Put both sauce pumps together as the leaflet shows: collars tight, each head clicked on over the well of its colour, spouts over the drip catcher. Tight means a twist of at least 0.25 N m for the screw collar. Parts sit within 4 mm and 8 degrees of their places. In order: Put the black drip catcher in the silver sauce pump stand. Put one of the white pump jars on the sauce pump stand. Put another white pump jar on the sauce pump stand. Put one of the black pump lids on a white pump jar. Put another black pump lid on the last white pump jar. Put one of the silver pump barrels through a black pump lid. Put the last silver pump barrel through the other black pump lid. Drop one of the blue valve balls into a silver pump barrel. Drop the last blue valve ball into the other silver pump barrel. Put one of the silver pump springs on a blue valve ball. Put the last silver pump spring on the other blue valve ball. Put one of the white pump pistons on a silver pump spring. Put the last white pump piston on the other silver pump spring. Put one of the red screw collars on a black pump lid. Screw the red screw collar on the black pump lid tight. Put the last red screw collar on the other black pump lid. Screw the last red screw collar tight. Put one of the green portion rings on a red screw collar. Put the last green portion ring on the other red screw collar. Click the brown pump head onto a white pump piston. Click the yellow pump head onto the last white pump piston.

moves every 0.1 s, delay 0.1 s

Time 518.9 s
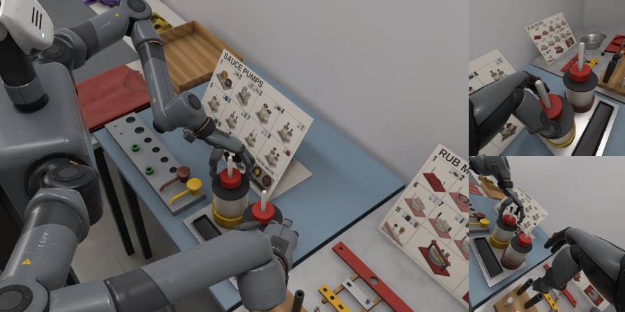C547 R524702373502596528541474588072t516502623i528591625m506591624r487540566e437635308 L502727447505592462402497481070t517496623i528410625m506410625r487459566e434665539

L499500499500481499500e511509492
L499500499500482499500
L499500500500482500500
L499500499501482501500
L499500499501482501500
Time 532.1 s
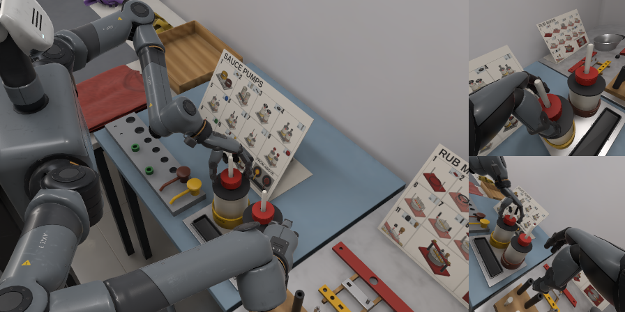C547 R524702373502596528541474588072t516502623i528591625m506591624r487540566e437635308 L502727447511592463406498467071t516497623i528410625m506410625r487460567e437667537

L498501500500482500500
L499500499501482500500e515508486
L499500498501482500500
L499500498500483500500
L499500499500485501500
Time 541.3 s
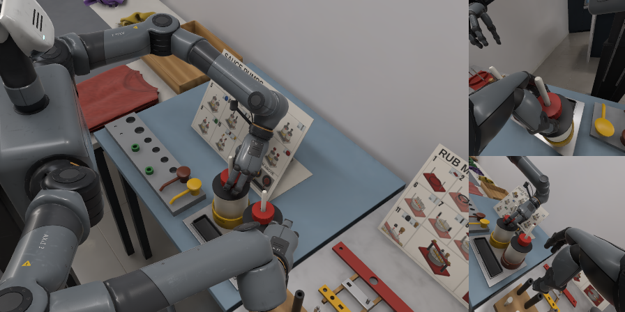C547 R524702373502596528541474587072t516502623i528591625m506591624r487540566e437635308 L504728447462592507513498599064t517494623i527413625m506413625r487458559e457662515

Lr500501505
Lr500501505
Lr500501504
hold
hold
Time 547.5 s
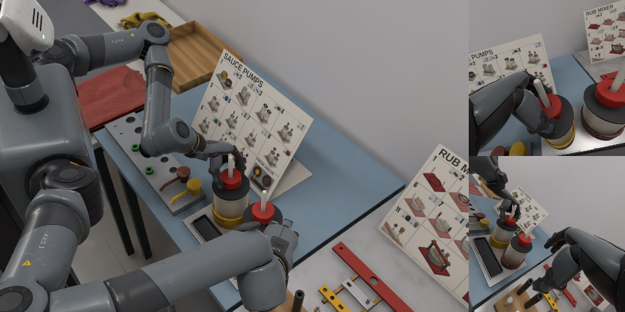C547 R524702373502596528541474588072t516502623i528591625m506591624r487540566e437635308 L501728446526592472431498428052t517490623i526422625m506421624r487459566e447675527

Lt501482498i500507499m500507498
Lr500500497
L501500501500501500500t501484498i499509499m500508498r500500497
L501500501500504500500m500508499
L501500501500507500500r500500497
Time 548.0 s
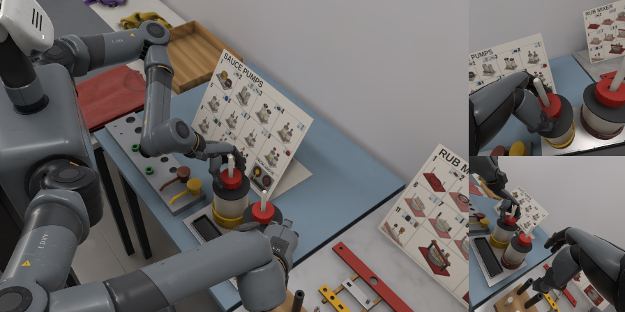C547 R524702373502596528541474587072t516502623i528591625m506591624r487540566e437635308 L501728446526592472430498428049t516486623i526421624m506422624r487459563e446675527

L501501501500511500500r500500497
L501501501500513500500e491490511
L501501501500514500500t502483498r500499498
L501501501500514500500
L501501501500514500500
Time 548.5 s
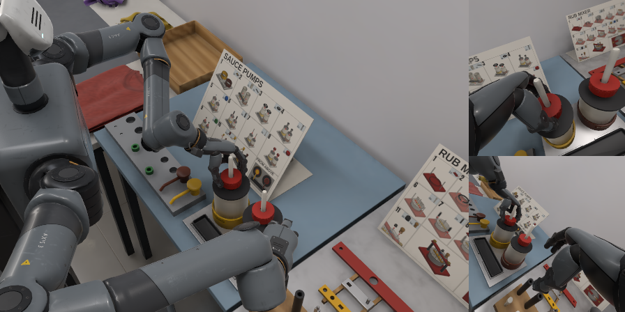C547 R523702373502596528541474587072t516502623i528591625m506591624r487540566e437635308 L501728447520593468418498443048t517487624i526422624m506422624r487459558e442671532

L501501500500514500500t501483498r500499499
L501501500499514500500
L501501501499514500500e490490509
L501501501500514500500
L501501500500514500500
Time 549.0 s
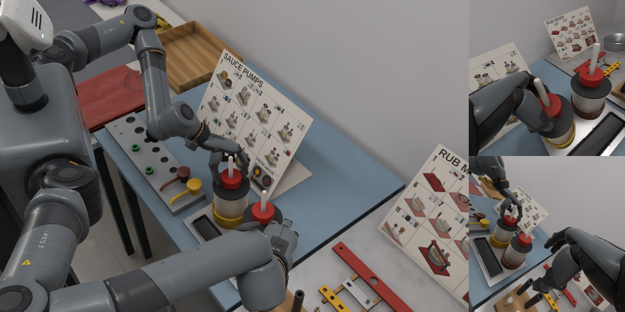C547 R523702373502596528541474588072t516502623i528591625m506591624r487540566e437635308 L502728447510592463405498469048t517487624i526422624m506422624r486458557e436666538

L501501501500514500500
L501501501500514501500
L501501500500514501500
L501501500500514500500
L501501500499514500500
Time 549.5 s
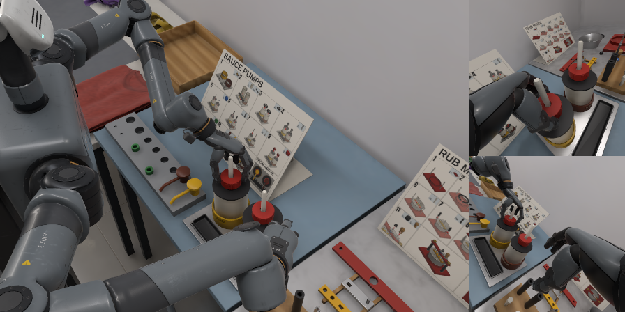C547 R524702373502596528541474587072t516502623i528591625m506591624r487540566e437635308 L502728447501593462400497492048t518487624i526422624m506422624r486458557e433663540

L501501500499514500500t499483498
L501501500500514500500e501485500
L501501500500514500500
L501501500500514501500
L501502500500514501500
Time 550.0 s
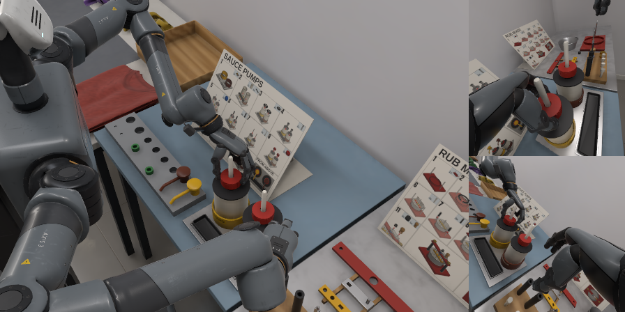C547 R523702373502596528541474587072t516502623i528591625m506591624r487540566e437634308 L502728447491592463402498518048t517486624i526422624m506422624r486458557e433656540

L501502500500514500500
L501502500500514500500
L500502499500514500500
L500502499501513500500
L500502499501512501500
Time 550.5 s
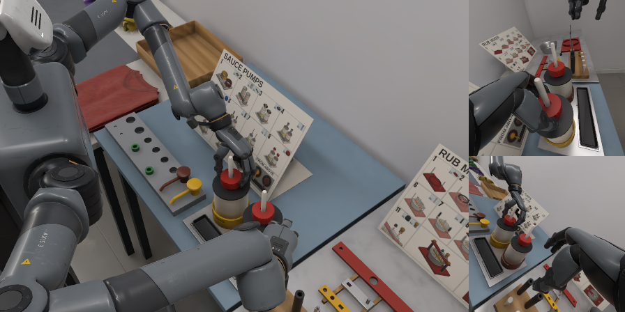C547 R523702373502596528541474588072t516502623i528591625m506591624r487540566e437634308 L503728447481592467411498545048t516486624i526422624m506422624r486458557e438642535

L500502499500511501500
L502502500501510500500e511479481
L501502500501511500500
L499502500500513501500
L500502501500514501500
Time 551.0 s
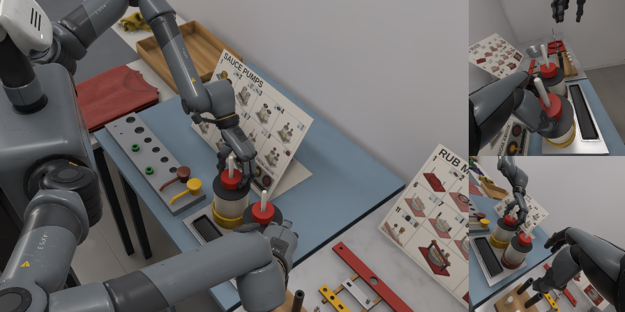C547 R523702372502596528541474587072t516502623i528591625m506591624r487540566e437635308 L503728447475592472422498562048t516487624i526422624m506422624r486458557e441639531

L500502501500515500500
L500501499500515500500
L500501499500515501500
L500501499500514501500
L500501500500514500500
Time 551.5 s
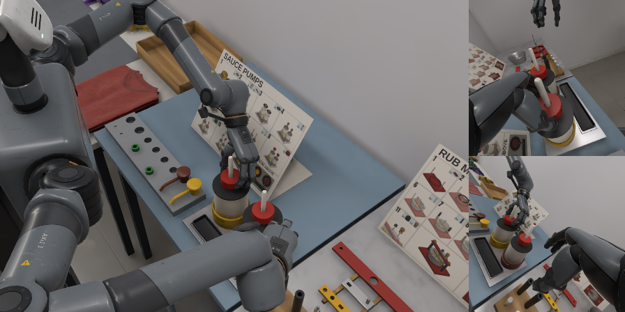C547 R523702373502596528541474587072t516502623i528591625m506591624r487540566e437635308 L503728447468592478439498579048t516487624i526422624m506422624r486458557e442650533

L499501500500515500500
L499501500500515500500
L500501500500514500500e510508491
L500501500500514501500
L500501499501514501500
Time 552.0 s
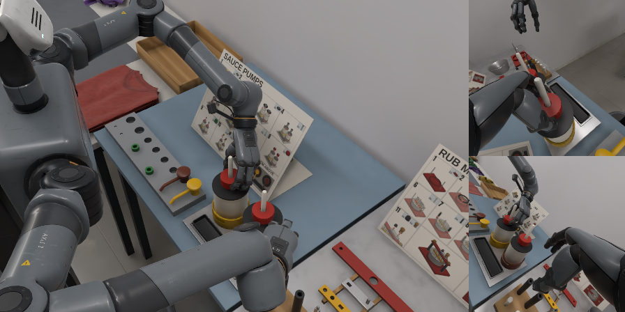C547 R524702373502596528541474587072t516502623i528591625m506591624r487540566e437635308 L504728447464593487462498592048t516486624i526421624m506422624r486458557e446657529

L500501499500514500500
L500501500500514500500
L500501500500514500500
L500501499501515500500
L500501499501514500500t502484497
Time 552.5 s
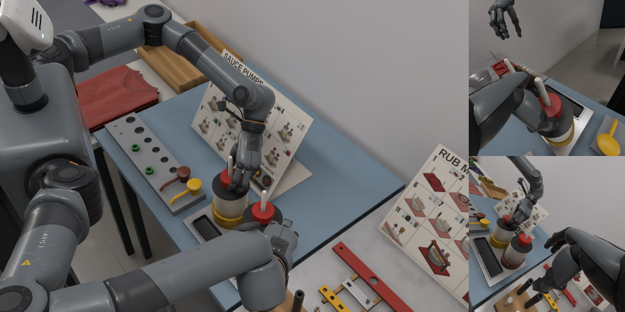C547 R523702373502596528541474587072t516502623i528591625m506591624r487540566e437635308 L504728447462592497487498599048t516486624i526421624m506422624r486458557e452661523

L500501499500514500500
L500501500500513501500e509502486
L499501500500510501500
L499501500501507500500
hold
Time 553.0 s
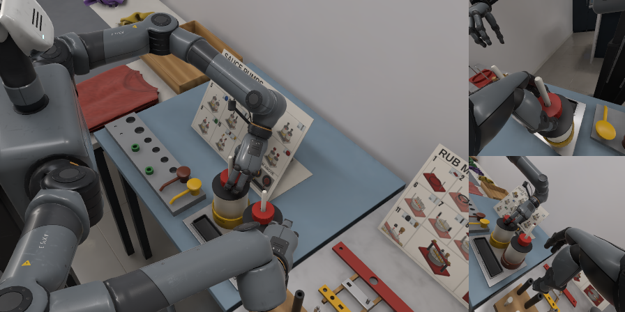C547 R524702373502596528541474587072t516502623i528591625m506591624r487540566e437635308 L504728447462592506510498599048t517486623i526421624m506422624r486458557e456663516

hold
Lt501487499i500507500m500506499
Lt500495500i500503500m500502500
Lt500501500i500499500m500499500
Lt500501500
Lt500502500i500498500m500498500
Lt500502500i500498500m500498500
Lt500505500i500495500m500494500r500500501
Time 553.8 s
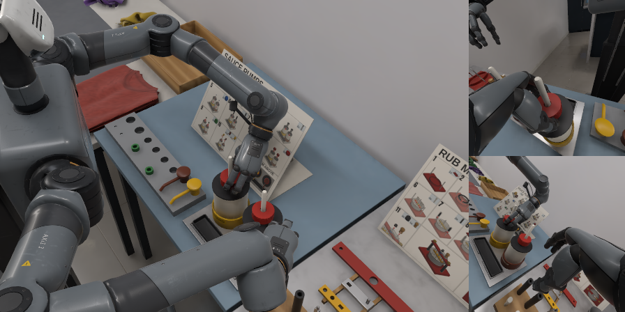C547 R524702373502596528541474587072t516502623i528591625m506591624r487540566e437635308 L504728447462592507513497599053t517489623i527419625m506420624r486458557e457663516

Lt500508500i501491500m500489500r500501505
Lm500491500
Lt500504500m500496500r500501505
Li500499500r500501505
hold
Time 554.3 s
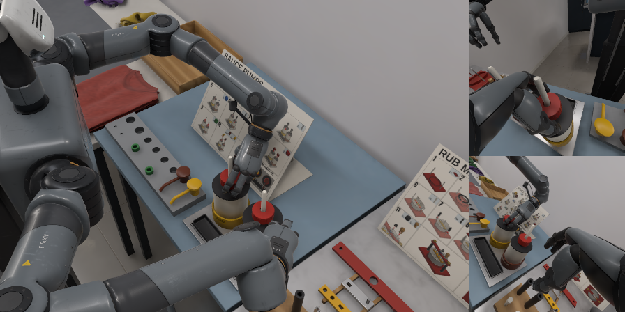C547 R524702373502596528541474588072t516502623i528591625m506591624r487540566e437635308 L504728447462592508513497599070t517497623i528410625m506410625r487459564e457663516

Lr500501503
hold
hold
L500500500500496500500
L500500500500492500500
L500500501500488500500
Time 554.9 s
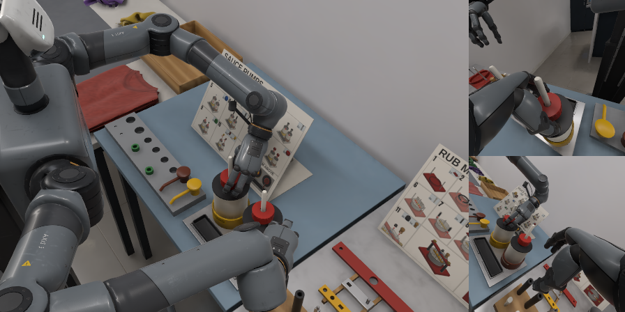C547 R524702373502596528541474587072t516502623i528591625m506591624r487540566e437635308 L504728447462592506508497600070t516497623i527410625m506410625r487460567e456663517

L500500502499485500500
L499500502499484500500e489493516
L499500501500483500500
L500499501500483500500
L500499501500483500500
